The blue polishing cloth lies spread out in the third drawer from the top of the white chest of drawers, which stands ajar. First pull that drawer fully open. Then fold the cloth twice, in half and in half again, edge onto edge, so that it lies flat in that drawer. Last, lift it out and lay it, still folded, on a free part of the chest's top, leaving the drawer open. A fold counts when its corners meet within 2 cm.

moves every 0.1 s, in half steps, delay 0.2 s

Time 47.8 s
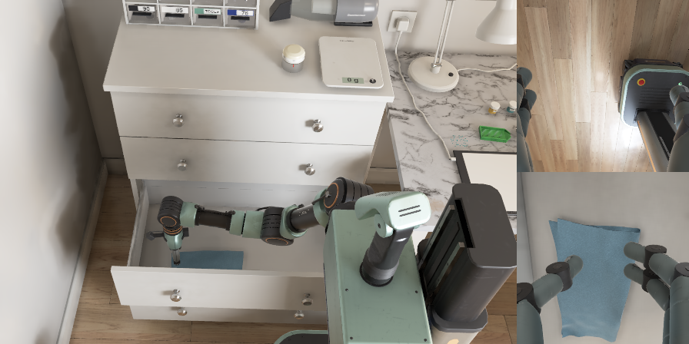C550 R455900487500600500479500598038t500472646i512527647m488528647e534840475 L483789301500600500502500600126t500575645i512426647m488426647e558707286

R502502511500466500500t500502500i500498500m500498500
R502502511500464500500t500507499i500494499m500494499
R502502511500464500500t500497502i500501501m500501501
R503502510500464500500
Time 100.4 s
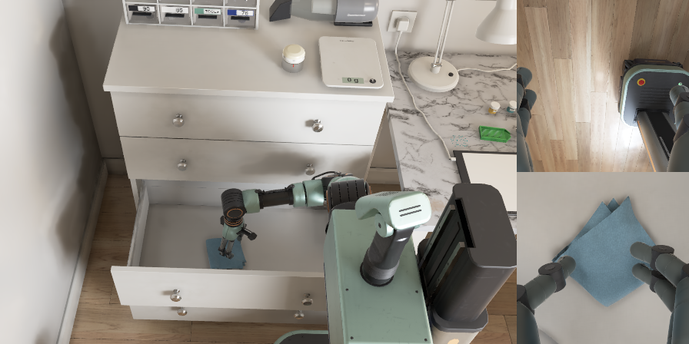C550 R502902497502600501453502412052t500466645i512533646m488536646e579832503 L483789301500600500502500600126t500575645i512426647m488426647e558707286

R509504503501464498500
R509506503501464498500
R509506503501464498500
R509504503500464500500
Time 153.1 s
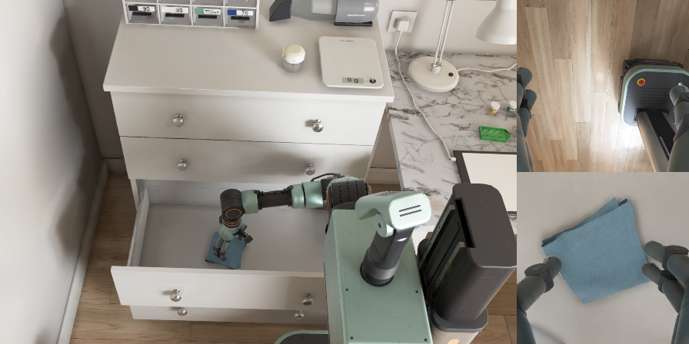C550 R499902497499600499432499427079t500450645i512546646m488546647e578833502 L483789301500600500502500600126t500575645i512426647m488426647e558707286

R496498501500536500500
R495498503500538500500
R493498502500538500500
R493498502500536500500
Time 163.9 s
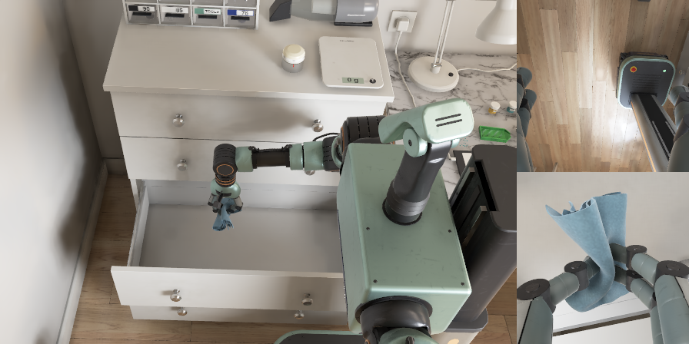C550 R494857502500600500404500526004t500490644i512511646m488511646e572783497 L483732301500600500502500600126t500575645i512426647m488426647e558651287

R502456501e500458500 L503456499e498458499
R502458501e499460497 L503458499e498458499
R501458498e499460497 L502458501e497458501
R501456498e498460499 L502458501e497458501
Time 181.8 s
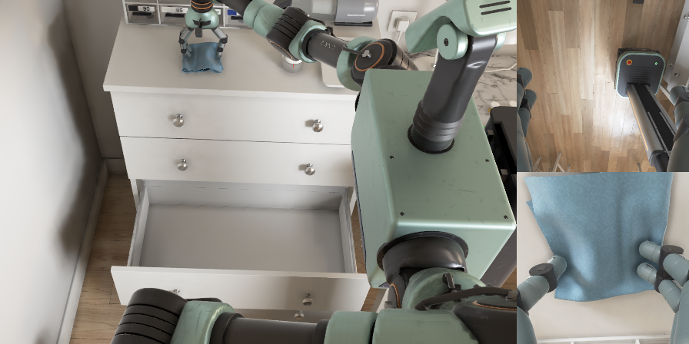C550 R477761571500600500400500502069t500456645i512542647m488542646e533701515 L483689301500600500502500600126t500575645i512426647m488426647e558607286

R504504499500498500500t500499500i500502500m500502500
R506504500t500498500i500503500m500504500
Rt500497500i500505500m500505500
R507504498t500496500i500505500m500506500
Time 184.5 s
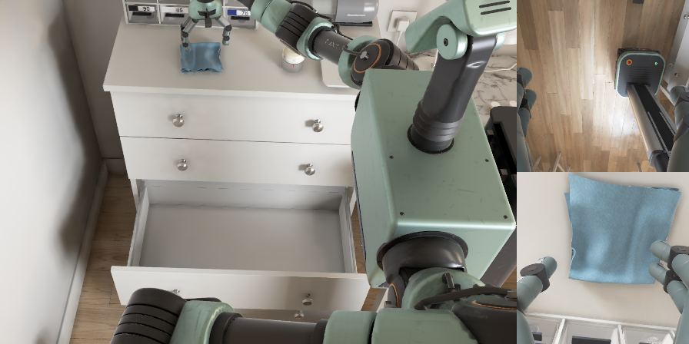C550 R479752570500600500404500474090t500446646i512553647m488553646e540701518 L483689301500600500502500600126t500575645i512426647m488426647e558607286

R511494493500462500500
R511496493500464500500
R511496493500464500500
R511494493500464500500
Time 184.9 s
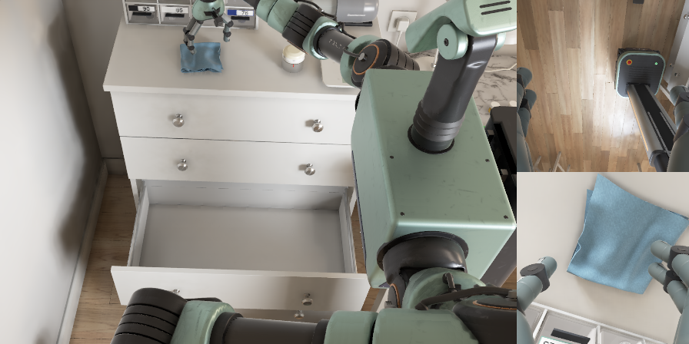C550 R481751569500600500415500447090t500446646i512553647m488553646e544702520 L483689301500600500502500600126t500575645i512426647m488426647e558607286

R511494493500462500500
R511494493500464500500
R511494493500464500500
R511494493500464500500
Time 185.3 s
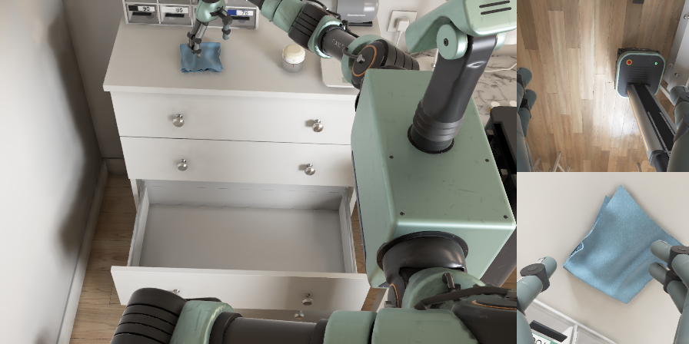C550 R483751568500600500430500428090t500446646i512553647m488553646e546701521 L483689301500600500502500600126t500575645i512426647m488426647e558607286

R511494493500462500500
R511494493500462500500
R511496493500466500500
R511496493500468500500
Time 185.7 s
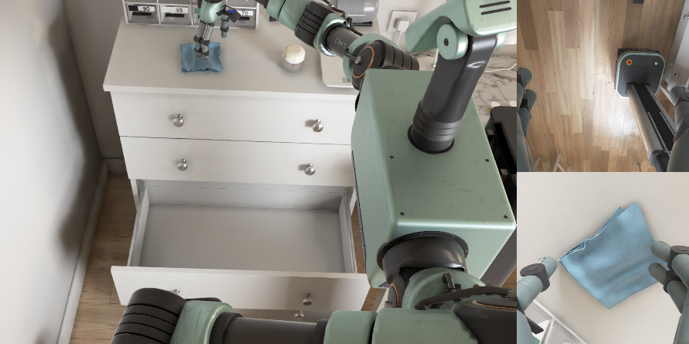C550 R485750567500600500456500410090t500446646i512553647m488553646e551700522 L483689301500600500502500600126t500575645i512426647m488426647e558607286

R510494495500472500500
R508496496500478500500
R506496496500488500500
R503496497
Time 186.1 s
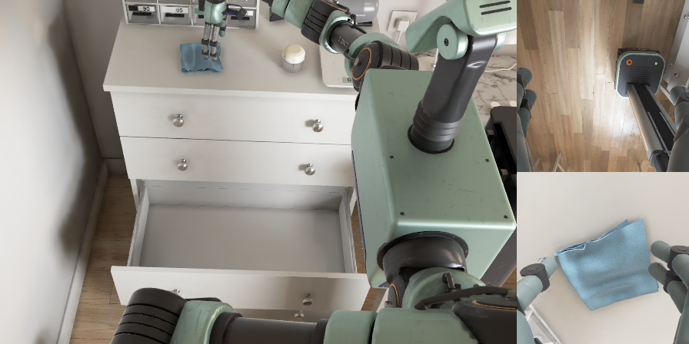C550 R486750566500600501476500403090t500446646i512553647m488553646e553699523 L483689301500600500502500600126t500575645i512426647m488426647e558607286

hold
hold
hold
R502498501500506500500t500509500i500493500m500492500
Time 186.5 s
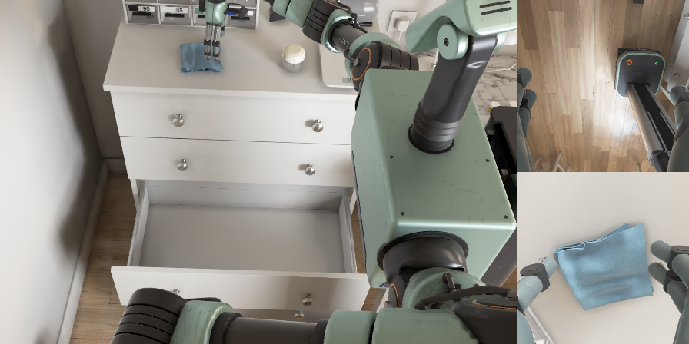C550 R487750566500600500481500402090t500446646i512553647m488553646e554699524 L483689301500600500502500600126t500575645i512426647m488426647e558607286

R499498502499514502500t500514500i500488500m500488500
R495500503499522502500i500488500m500488500
R492500504500530500500i500489500m500489500
R492500506500534500500i500495500m500495500
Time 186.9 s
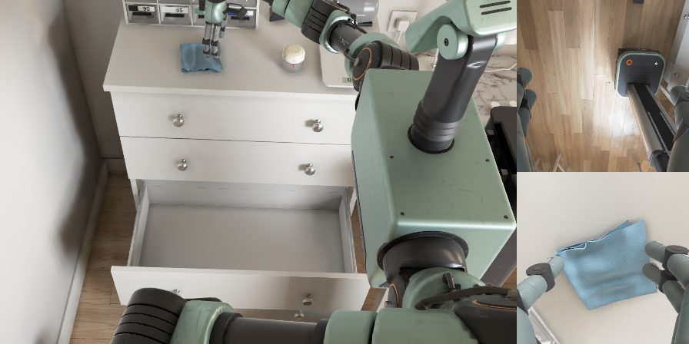C550 R486750567499600500474500403072t500456646i512545647m488544646e553699523 L483689301500600500502500600126t500575645i512426647m488426647e558607286

R492500506499534502500t500503500i500495500m500495500
R492500506499536502500t500504500
R491500508500536500500t500501500i500499500m500499500
R491500508500536500500t500502500i500499500m500499500
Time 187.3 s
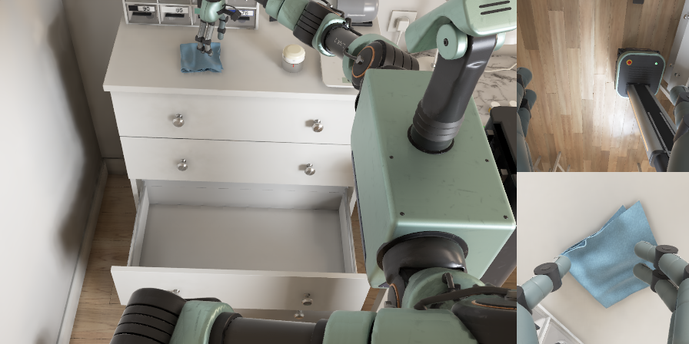C550 R484750569499600499448499415058t500461646i512536647m488536647e548701521 L483689301500600500502500600126t500575645i512426647m488426647e558607286

R492500506500536500500
R492500506500536500500
R492502506499536502500
R493500508501536503500
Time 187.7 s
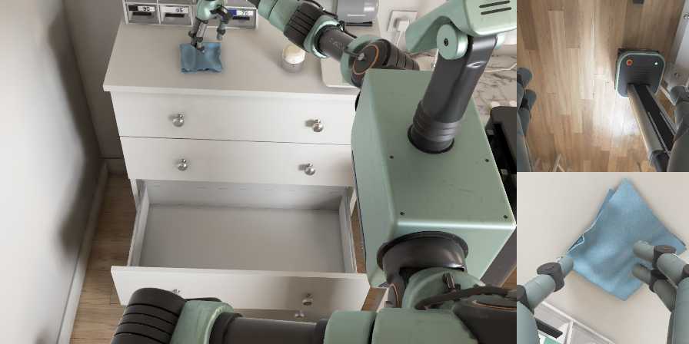C550 R481751570499600499427499432056t500463646i512536647m488536647e542701519 L483689301500600500502500600126t500575645i512426647m488426647e558607286

R494500506502534501500
R492500506500534500500
R491500508500536500500
R492500506500536500500
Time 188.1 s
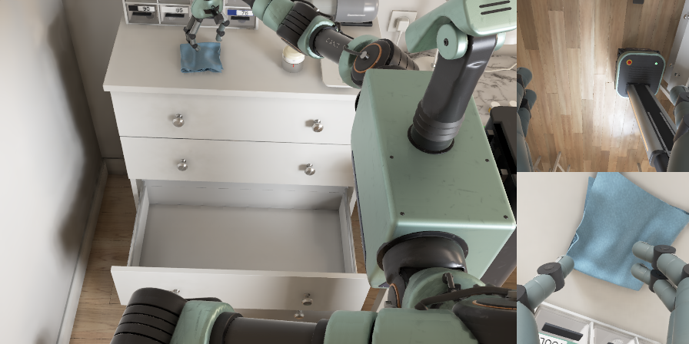C550 R479752572498600499411498454056t500463646i512536647m488536647e538700518 L483689301500600500502500600126t500575645i512426647m488426647e558607286

R492500506499534502500
R494500506499532502500
R494502504500530500500
R495504503502522501500
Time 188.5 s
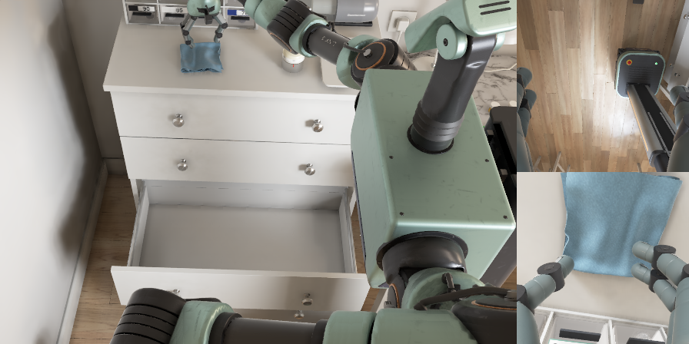C550 R477752574497600499402497479056t500463646i512536647m488536647e532697516 L483689301500600500502500600126t500575645i512426647m488426647e558607286

R497506501502514501500
R500514500
R501518498500502500500
R503520497
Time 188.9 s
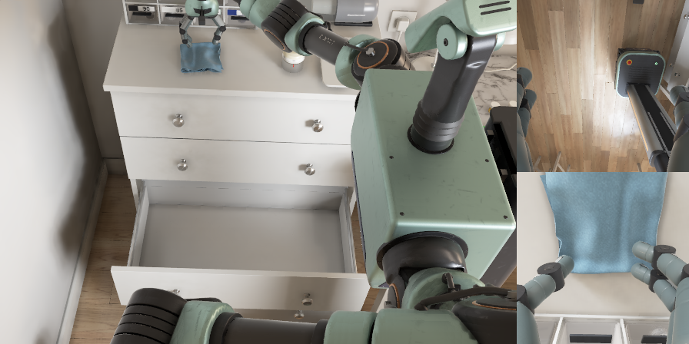C550 R476754575498600500401498490056t500463646i512536647m488536647e530695515 L483689301500600500502500600126t500575645i512426647m488426647e558607286

R503522499
R503522499
R501518496
R503510497
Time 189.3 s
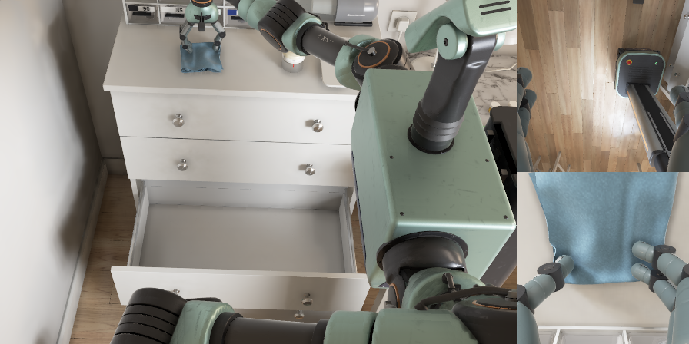C550 R476760575498600500400498491056t500463646i512536647m488536647e527694514 L483689301500600500502500600126t500575645i512426647m488426647e558607286

hold
hold
hold
hold
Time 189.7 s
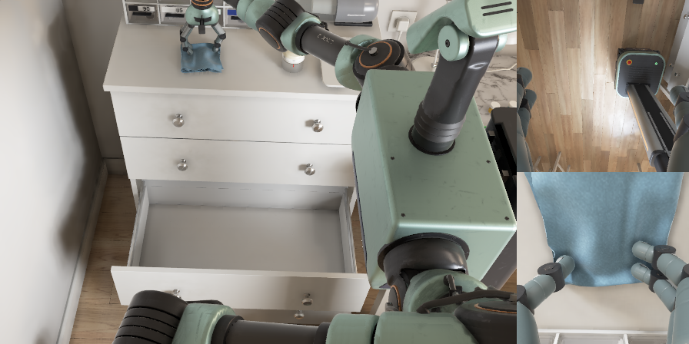C550 R476761575498600501400498490055t500464645i512536647m488536647e527694513 L483689301500600500502500600126t500575645i512426647m488426647e558607286

R501508498499500497500
hold
Rt500497500i500502500m500502500
R503506499t500497500
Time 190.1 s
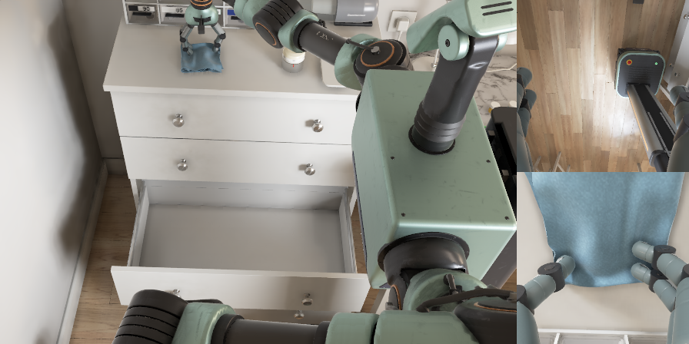C550 R476761575500600500400500490055t500464645i512535647m488535647e524689513 L483689301500600500502500600126t500575645i512426647m488426647e558607286

Rt500495500i500505500m500505500e508518501
R504506499499502502500t500495500
Rt500493500i500506500m500506500
R505506497499502502500t500492501i500506500m500506500
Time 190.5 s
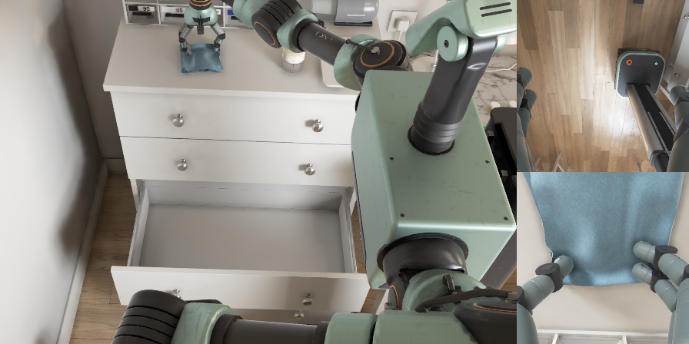C550 R475761575499600500400499490059t500462645i512537647m488538646e524690513 L483689301500600500502500600126t500575645i512426647m488426647e558607286

Rt500491501i500507500m500507500
R507506498499502502500t500491501i500506500m500506500
Rt500491501i500505500
Rm500501500
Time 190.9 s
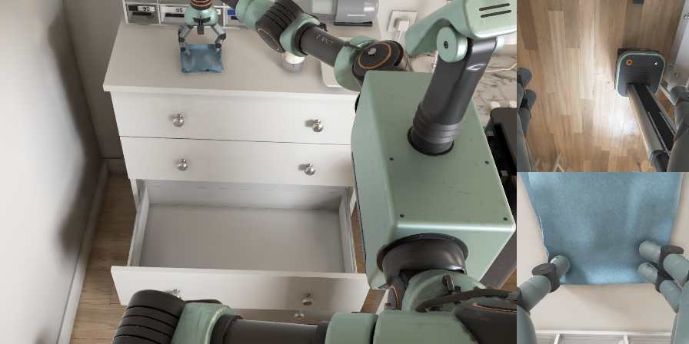C550 R476761575499600501400499492071t500457645i512544647m488545646e527695514 L483689301500600500502500600126t500575645i512426647m488426647e558607286

Rt500497500i500501500
Rt500502500i500499500m500499500
Ri500498500
Rt500502500
Rm500499500
hold
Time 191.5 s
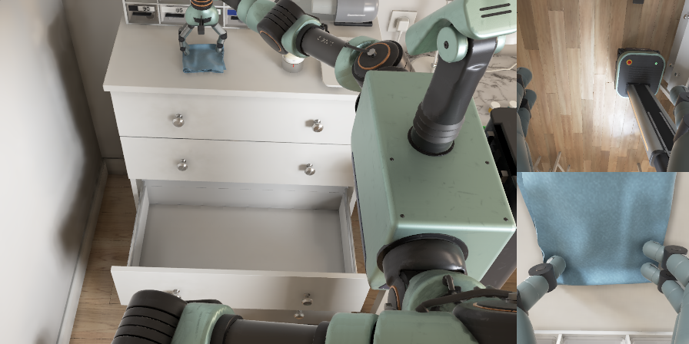C550 R476761575499600501400499492073t500455645i512545646m488545646e528695514 L483689301500600500502500600126t500575645i512426647m488426647e558607286

R501506503
R501508503498500499500e477458494
R501508498499500497500m500499500e472450490
Rt500502500i500499500e485470495
Rt500502500
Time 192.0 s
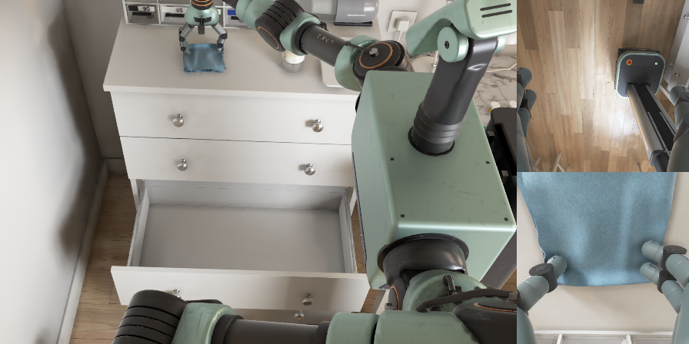C550 R476761575499600500400499493072t500456645i512545646m488545646e525691513 L483689301500600500502500600126t500575645i512426647m488426647e558607286

Rt500501500e505514497
R503506499500500500500t500497500i500502500m500502500e510526501
Rt500496500i500503500m500503500e510522501
R503508497m500503501
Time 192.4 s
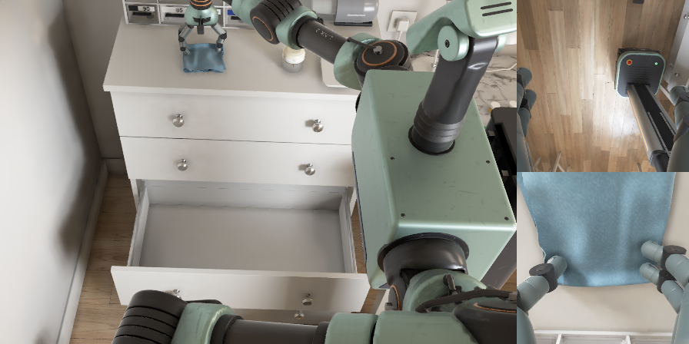C550 R476761575500600500400500492072t500456645i512544646m488544646e524690513 L483689301500600500502500600126t500575645i512426647m488426647e558607286

Rt500497501i500503501m500503501
R505506497t500497501i500503501m500503501
Rt500497501i500503501
Rt500496500m500504500
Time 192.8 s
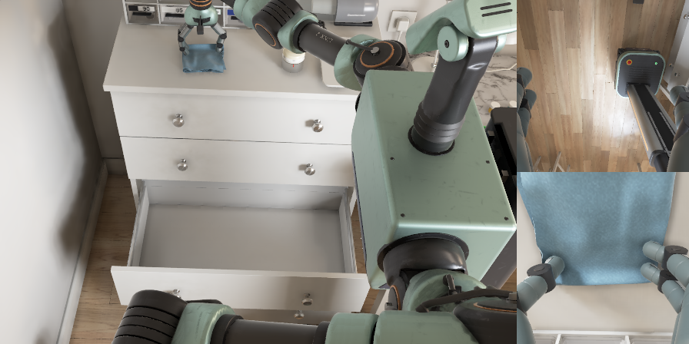C550 R476761575500600501400500493075t500454645i512546646m488545646e525691513 L483689301500600500502500600126t500575645i512426647m488426647e558607286

Ri500503500
Rt500495500
R505504497t500492500i500506500m500507500
R504492499t500491500i500506500m500508500
R504480499t500491500i500506500m500508500
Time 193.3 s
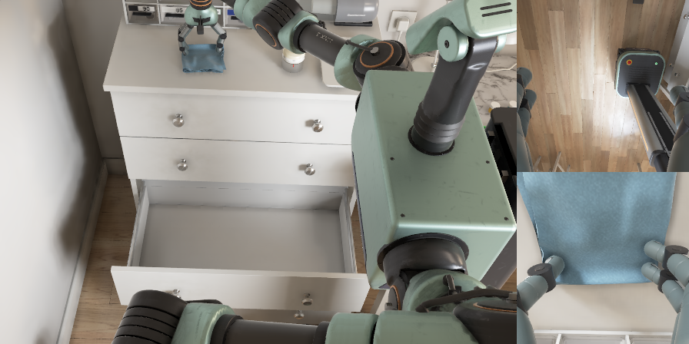C550 R476761575500600501400500493077t500453646i512547647m488546647e525692513 L483689301500600500502500600126t500575645i512426647m488426647e558607286

R503470497t500496500i500501500m500503500
R506468494t500502500i500498500m500498500
R511470485499496502500t500504500m500497500
R515472474499490504500m500497500
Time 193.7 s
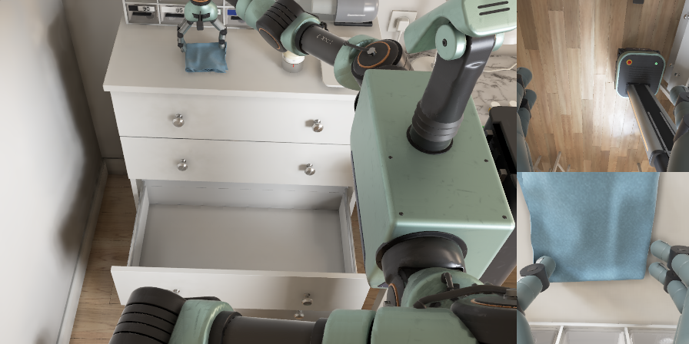C550 R476756575500600500400500493090t500445646i512552647m488553647e529695514 L483689301500600500502500600126t500575645i512426647m488426647e558607286

R519476462500482506500
R521478456498480506500
R520480458496482505500
R515484467498486506500
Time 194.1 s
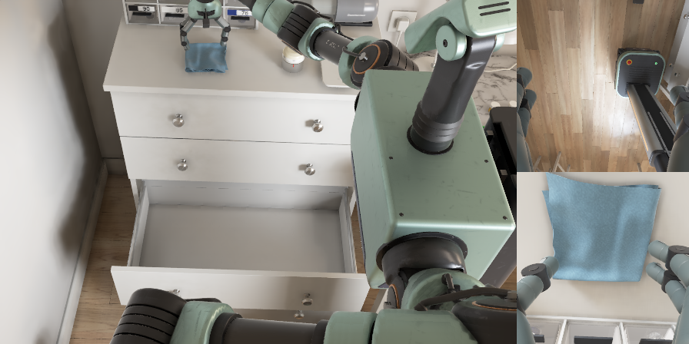C550 R479751568497600500402497482085t500448646i512551647m488550647e544702519 L483689301500600500502500600126t500575645i512426647m488426647e558607286

R506490481
hold
R501498498498500499500
hold
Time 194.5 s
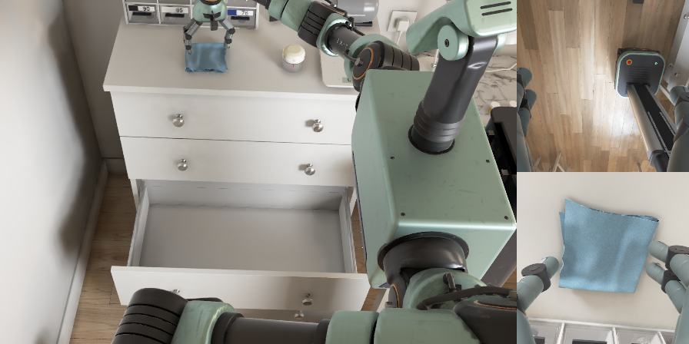C550 R481749564495600500403495476085t500448646i512551647m488550647e551701522 L483689301500600500502500600126t500575645i512426647m488426647e558607286

hold
hold
hold
R504496499
